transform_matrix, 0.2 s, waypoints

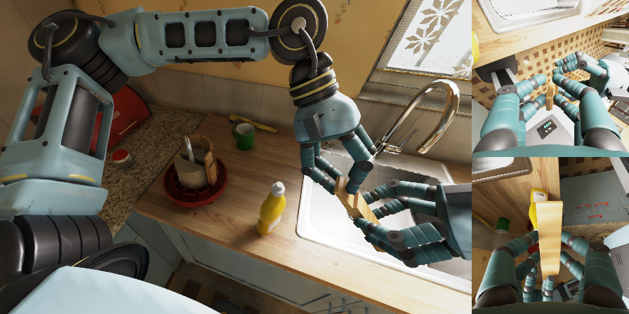R 341 -84 1208, -1 69 -72, -100 -1 0, 25, tips 19 -21 131, 19 20 130, -19 20 131, -19 -21 131. L 360 -24 1252, -19 -60 -78, 0 -79 61, 8, tips 19 10 131, 19 -14 131, -19 -12 131, -19 12 131. Base. Head 29 47. Camera 123 38 1492, 60 33 -73, 49 -87 0
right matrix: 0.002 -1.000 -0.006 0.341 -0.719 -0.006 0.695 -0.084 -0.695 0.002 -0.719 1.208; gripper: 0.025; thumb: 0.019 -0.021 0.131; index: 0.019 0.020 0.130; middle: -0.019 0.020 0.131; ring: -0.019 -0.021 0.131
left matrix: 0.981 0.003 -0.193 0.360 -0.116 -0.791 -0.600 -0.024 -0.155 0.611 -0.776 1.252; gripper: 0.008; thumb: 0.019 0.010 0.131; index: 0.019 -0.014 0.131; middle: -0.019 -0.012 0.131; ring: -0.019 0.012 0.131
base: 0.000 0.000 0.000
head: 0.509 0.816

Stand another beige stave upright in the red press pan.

right matrix: 0.002 -1.000 -0.006 0.341 -0.721 -0.006 0.693 -0.084 -0.693 0.003 -0.721 1.209; gripper: 0.010; thumb: 0.019 0.001 0.122; index: 0.018 -0.016 0.109; middle: -0.019 -0.016 0.110; ring: -0.020 0.016 0.112
left gripper: 0.000; thumb: 0.019 0.006 0.131; index: 0.019 -0.011 0.131; middle: -0.019 -0.011 0.131; ring: -0.019 0.010 0.131
